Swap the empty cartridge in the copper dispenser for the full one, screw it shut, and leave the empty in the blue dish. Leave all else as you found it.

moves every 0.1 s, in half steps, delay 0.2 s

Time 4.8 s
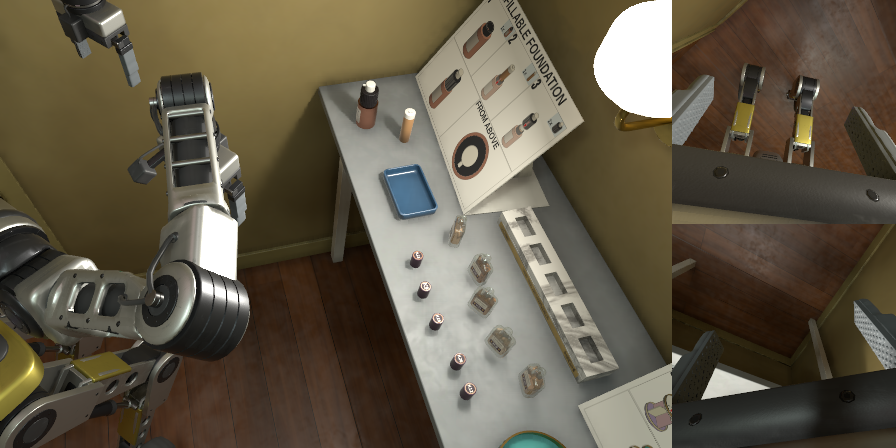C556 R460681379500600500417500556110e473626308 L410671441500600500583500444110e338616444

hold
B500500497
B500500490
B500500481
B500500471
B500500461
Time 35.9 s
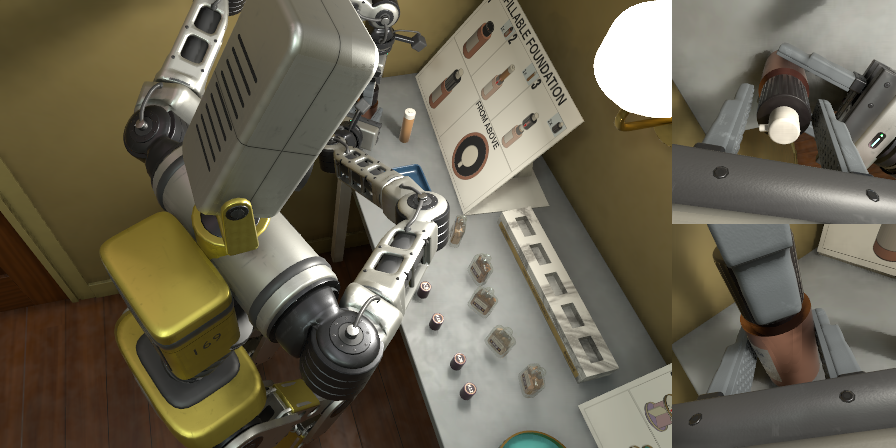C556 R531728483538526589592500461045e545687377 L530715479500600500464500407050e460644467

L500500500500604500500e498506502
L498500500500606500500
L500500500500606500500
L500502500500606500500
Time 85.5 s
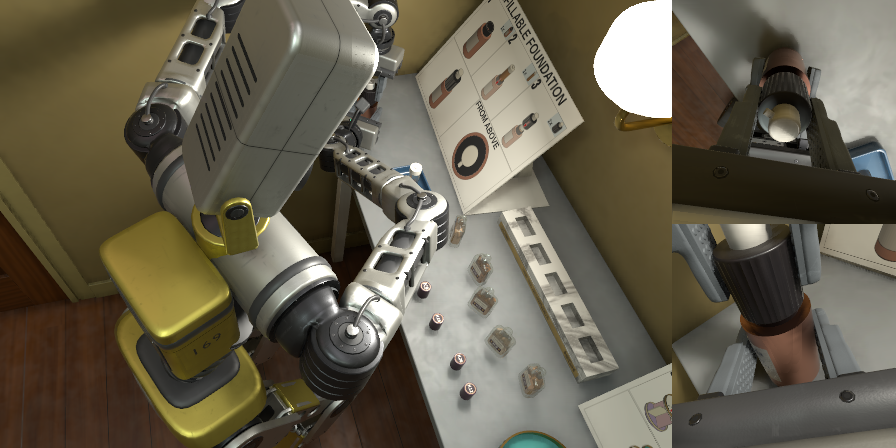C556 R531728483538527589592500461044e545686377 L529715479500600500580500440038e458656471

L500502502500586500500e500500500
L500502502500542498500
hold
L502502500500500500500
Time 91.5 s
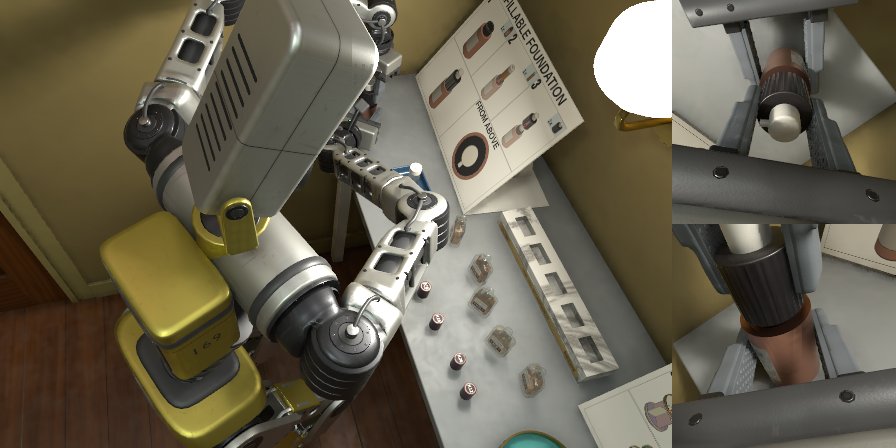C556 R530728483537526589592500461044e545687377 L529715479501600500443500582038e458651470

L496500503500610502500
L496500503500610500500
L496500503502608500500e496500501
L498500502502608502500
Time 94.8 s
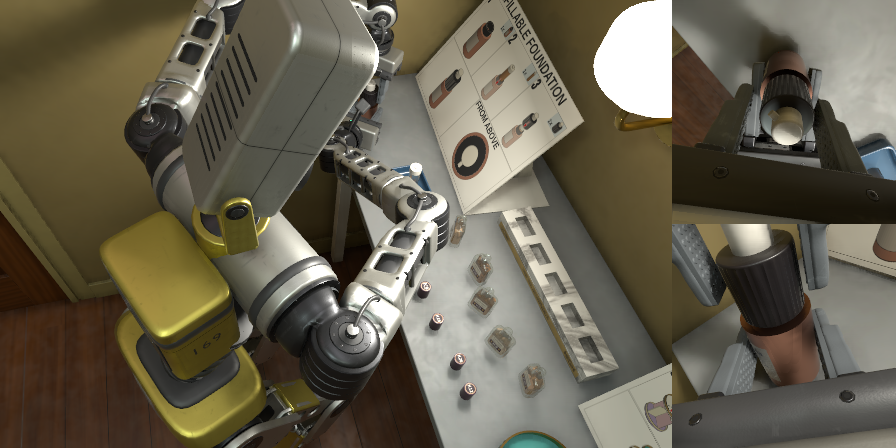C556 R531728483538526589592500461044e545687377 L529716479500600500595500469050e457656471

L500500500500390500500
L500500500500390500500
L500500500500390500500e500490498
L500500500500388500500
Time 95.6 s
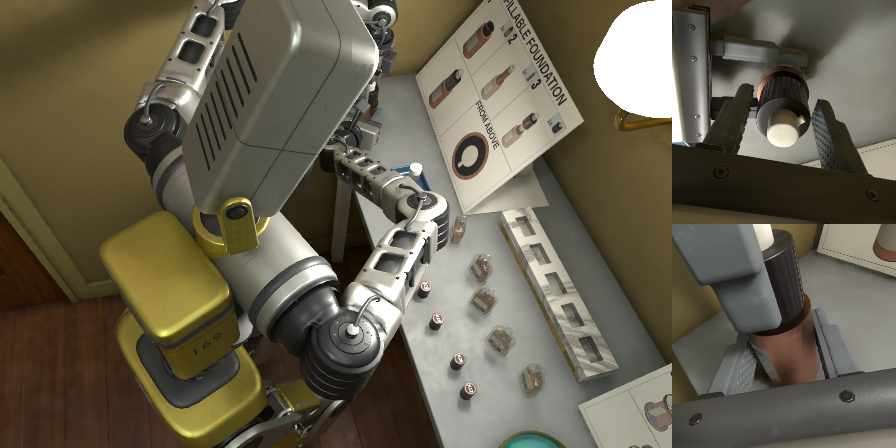C556 R531728483538526589592500461044e545687377 L529716479500600500524500597050e458653470

L500500500500390500500
L500500500500390500500
L500500500500388500500e503484495
L500500500500388500500
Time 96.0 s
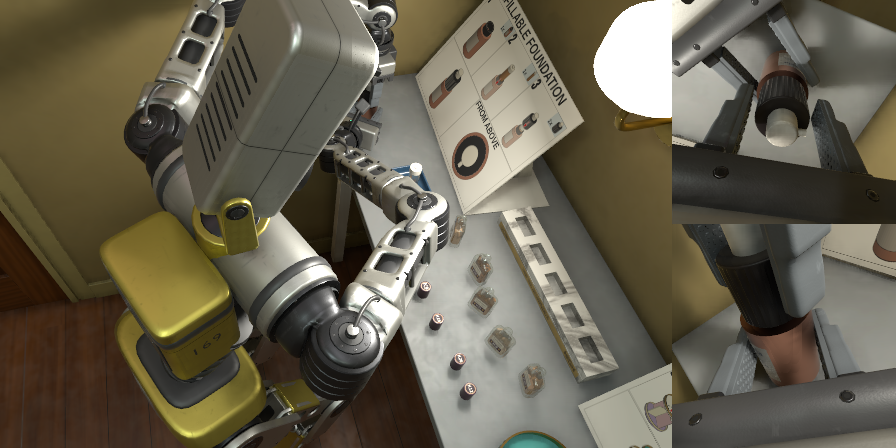C556 R531728483538526589592500461044e545687377 L529716479500600500446500584050e458651470

L500498502500390500500
L500500500500390500500
L500500500500390500500
L500500500500390500500
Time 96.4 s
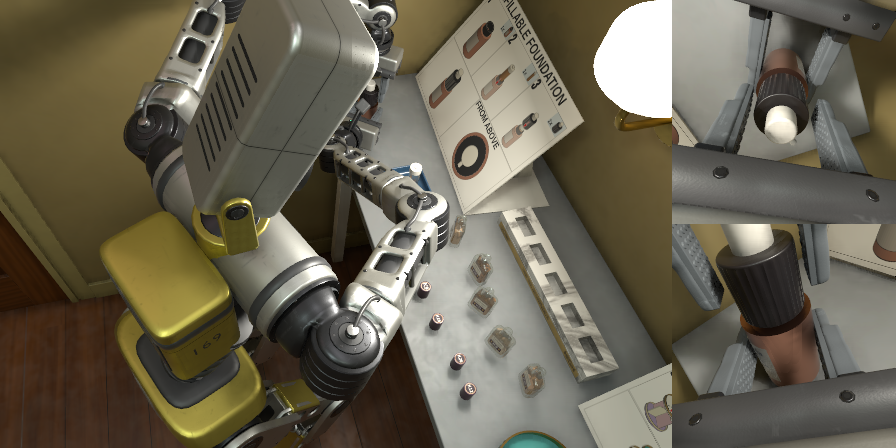C556 R531728483538526589592500461044e545687377 L529716479500600500402500518050e458648469

L500500500500388500500
L500500500500388500500e505486495
L500500500500390500500
L500500500500390500500
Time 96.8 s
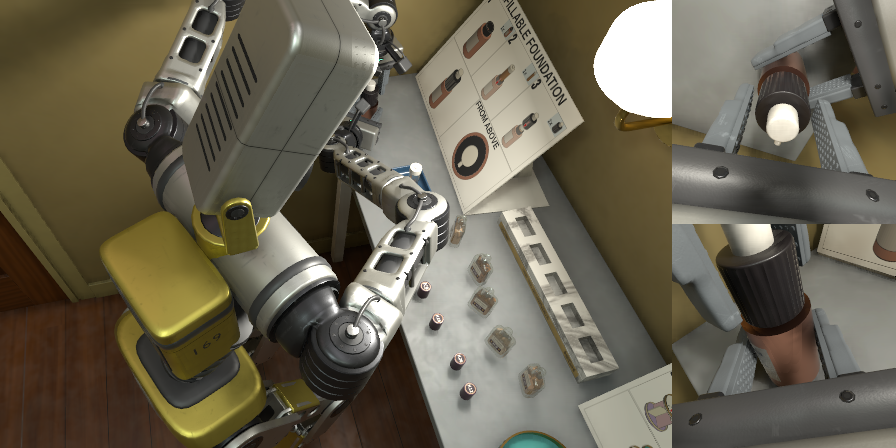C556 R531728483538526589592500461044e545687377 L529716479500600500420500440050e459646468

L500502500498414500500
L500500500500456500500
hold
L500500500500500500500
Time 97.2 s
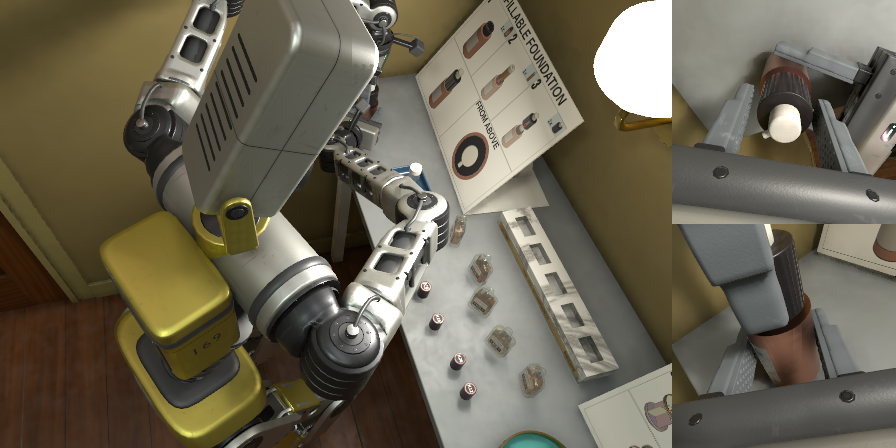C556 R531728483538526589592500461044e545687377 L529716479500600500476500403050e460645467

L500500500498502500460
L500500500500502500460
L500500500500500500460
hold
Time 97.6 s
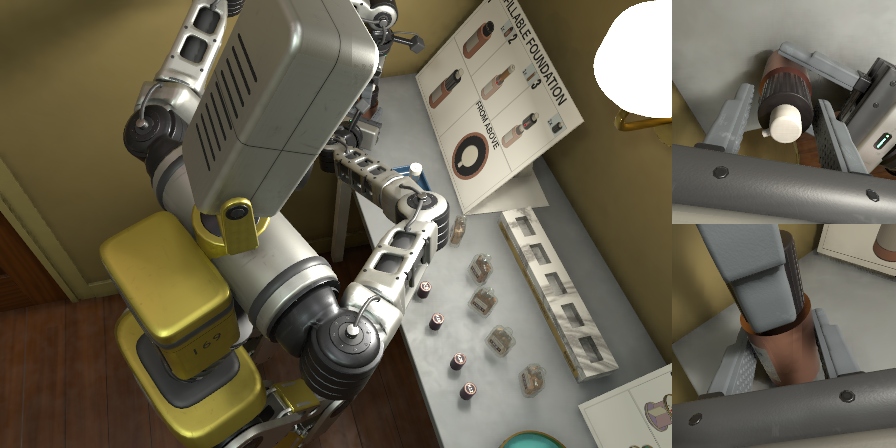C556 R531728483538526589592500461044e545687377 L529716479500600500477500403038e460645467

L500500502500524500500
L500502500500566500500
L500502500500596500500e496506503
L500502500500604500500
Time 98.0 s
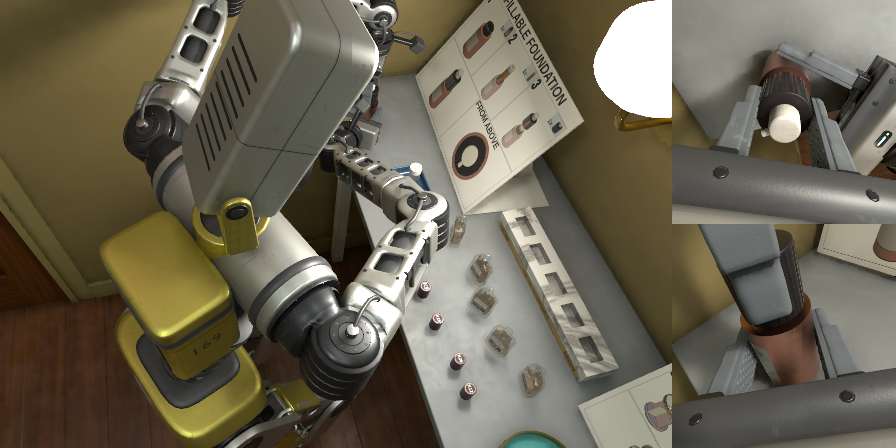C556 R531728483538526589592500461044e545687377 L529716479500600500465500407038e459646468

L500500500500606500500
L498500500500608500500
L498500500500608500500
L500500498500606500500
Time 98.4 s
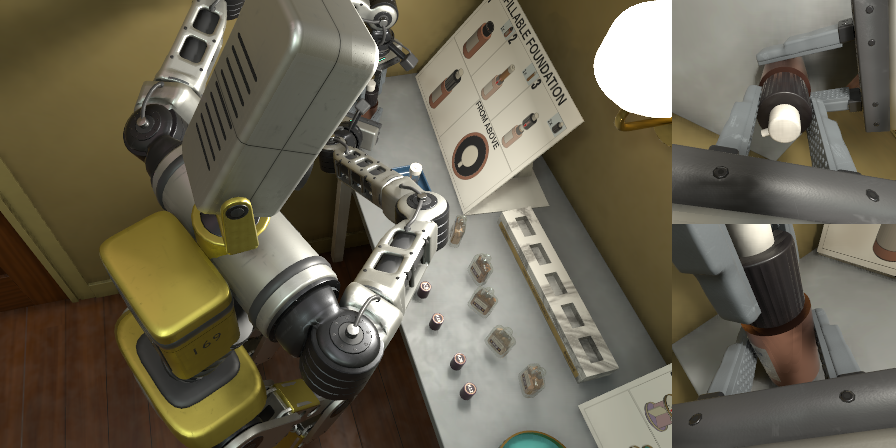C556 R531728483538526589592500461044e545687377 L529716479500600500410500457038e459648469

L500500498502606500500
L500500498502606500500e500506502
L500500500500606500500
L498500500500608502500
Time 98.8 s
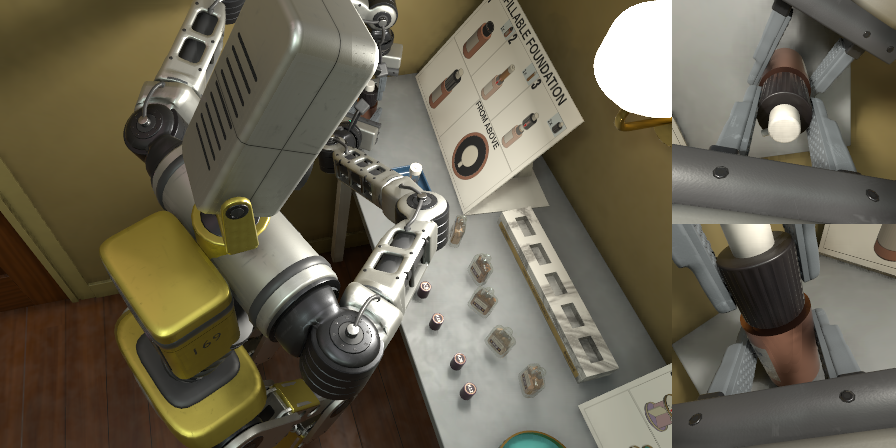C556 R530728483538526589592500461044e545687377 L529716479501600500406501534038e458650469

L498500500500608502500
L498500500502606500500e500504502
L498500500502606500500
L498500500502606500500
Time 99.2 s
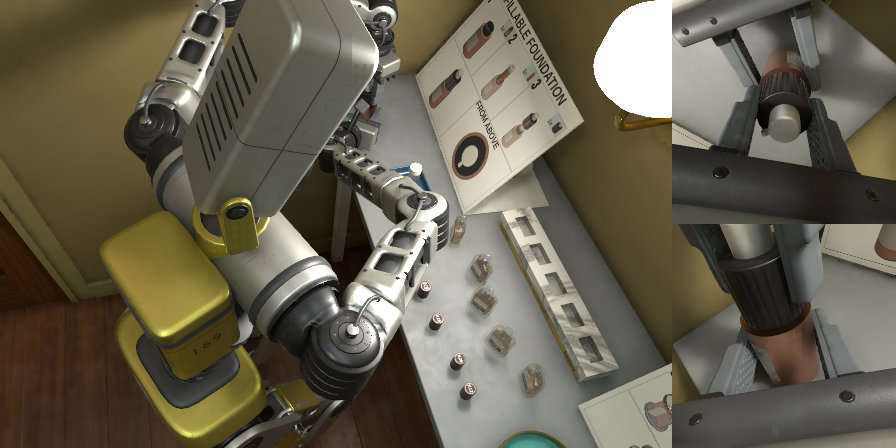C556 R530728483538526589592500461044e545687377 L529716479500600500458500591038e458652470

L498500502500606500500
L498500502500608500500
L498500502502608500500e498500500
L498500502502606500500
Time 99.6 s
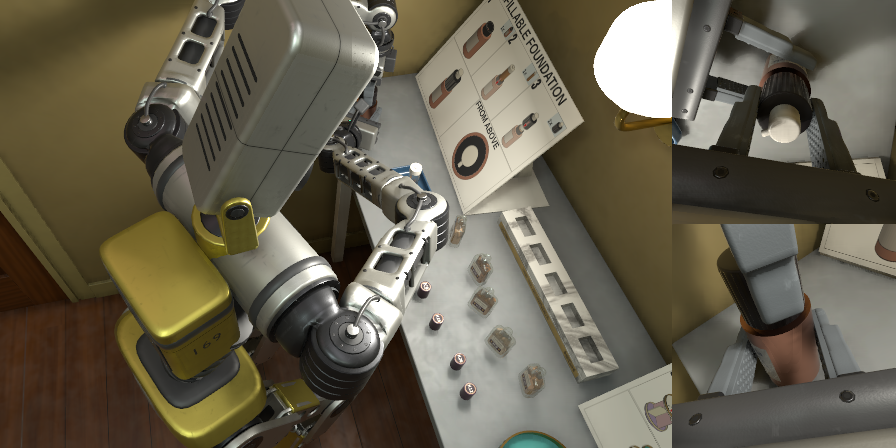C556 R530728483538526589592500461044e545687377 L529716479500600499535501594038e458654470

L499500504502606500500
L499500504502606500500
L499500504502606500500
L499500504502606500500
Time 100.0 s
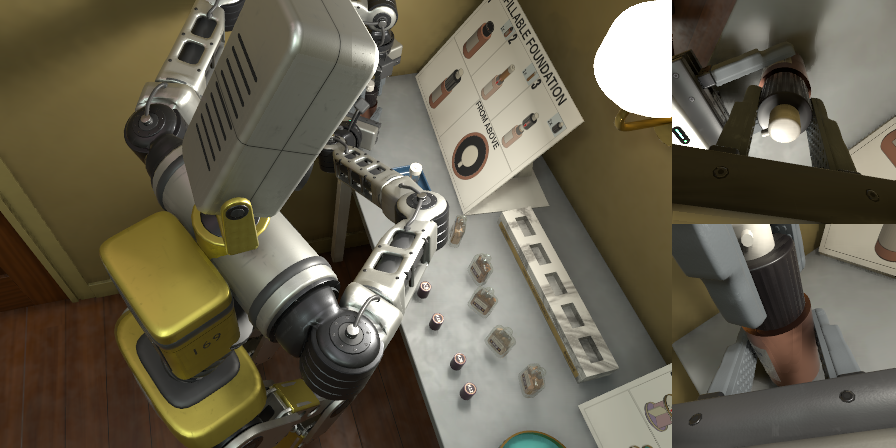C556 R531728483538526589592500461044e545686377 L529716479500600499591500541038e458655471

L499500504502606500500
L499500504502606500500e498500500
L501500504500606500500
L501500504500608500500
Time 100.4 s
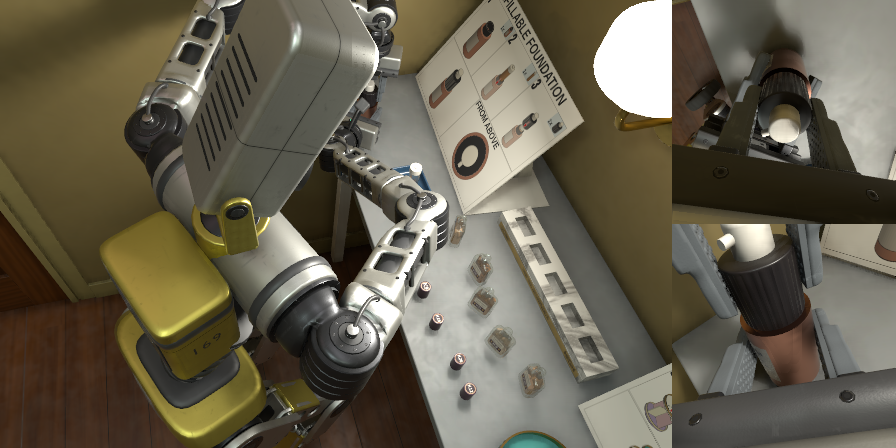C556 R531728483538526589592500461044e545686377 L529716479500600500594500465038e457656471

L501500504502584500500
L498500502502546500500
hold
hold
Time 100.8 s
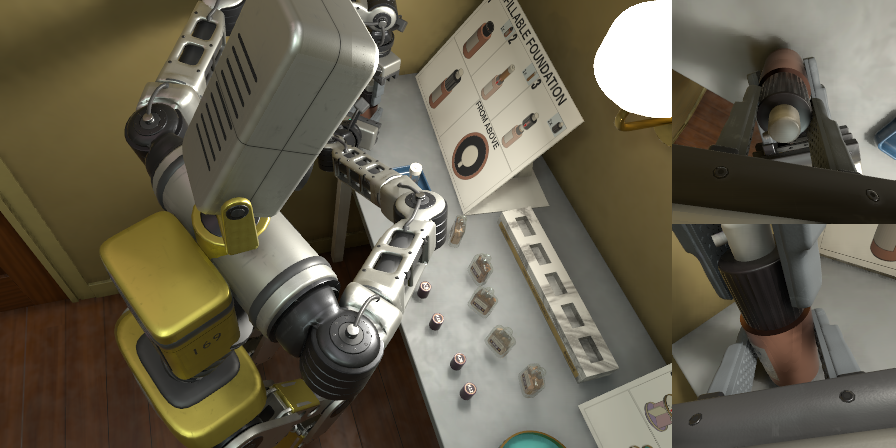C556 R531728483540526588591500459044e544687377 L529716479500600500555500416038e457657471

R500500500500494500531 L498500500500506502518
hold
L500500500500504500500
hold
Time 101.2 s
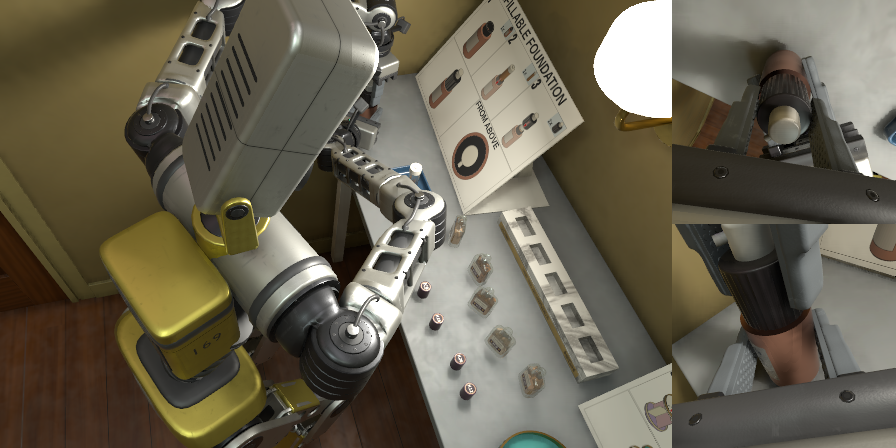C556 R531728483539526588591500459065e545687377 L529716479500600500552500415056e457657471

R498500498 L500498500
R497500493 L500488500
R495498485 L500474500
R488496470 L500454498
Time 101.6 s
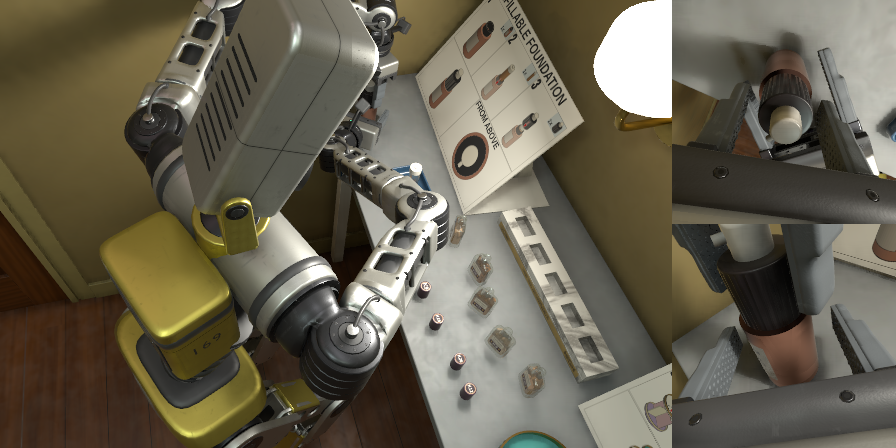C556 R531728482538526589592500461075e546686376 L529716479500600500551500414056e457657471

R483496454 L498436492500500500524
R479492445 L495428474
R478486441 L489430455e489462494
R476472441 L482434440
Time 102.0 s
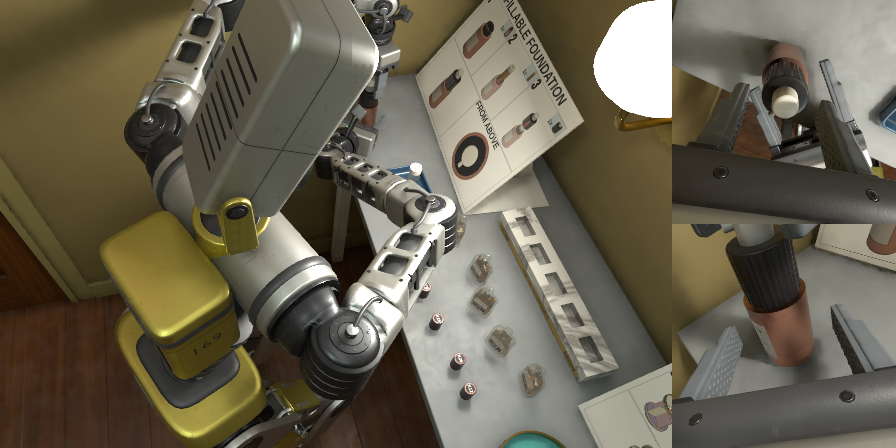C556 R528727475538526589592500461075e551686374 L529705478500600500551500414070e457652470

R475462442 L481442432
R477458443 L485458444
R480460449 L489474463
R485470462 L495488483
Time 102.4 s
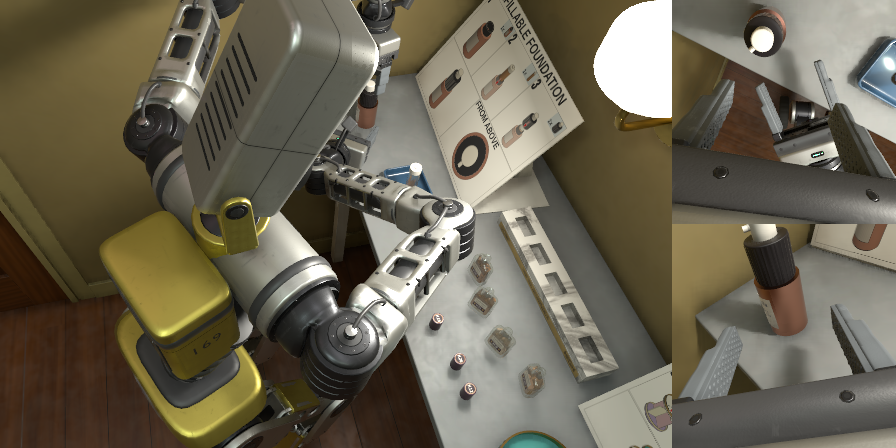C556 R522721462537526589592500461075e556682371 L525692466500600501551500414080e453646469

R492482477
R496492491
hold
hold
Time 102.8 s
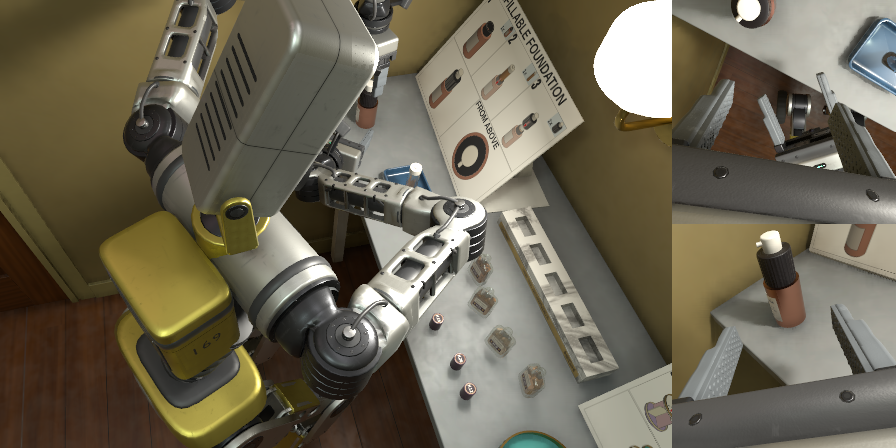C556 R520715455538526589592500461075e558680370 L524689462500600500551500414080e453645469

hold
hold
hold
hold
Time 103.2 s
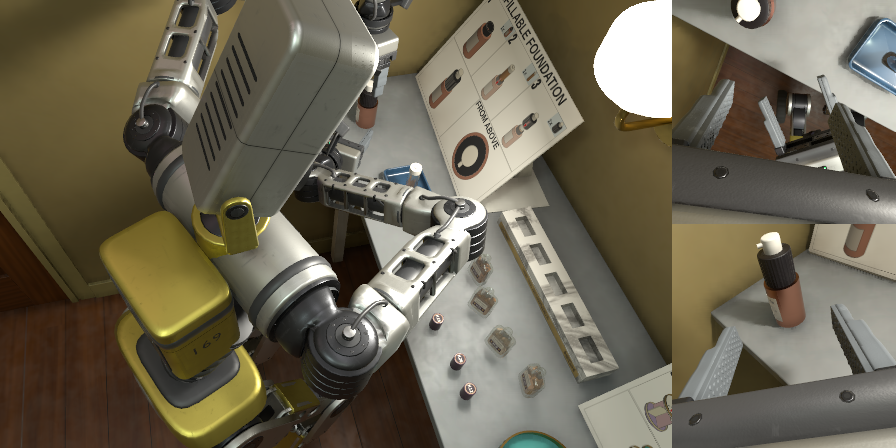C556 R519715455538526589592500461075e558680370 L524690462500600500551500414080e453645469

hold
hold
hold
hold
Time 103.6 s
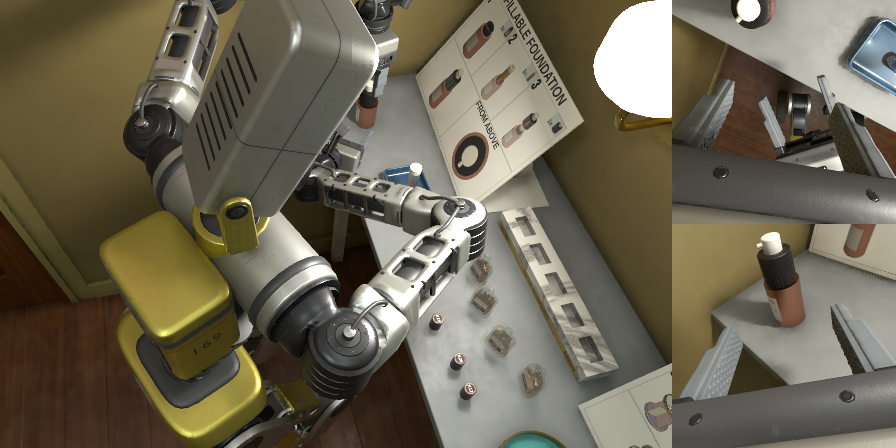C556 R519715455538526589592500461075e558680370 L524690462500600500551500414080e453645469

done
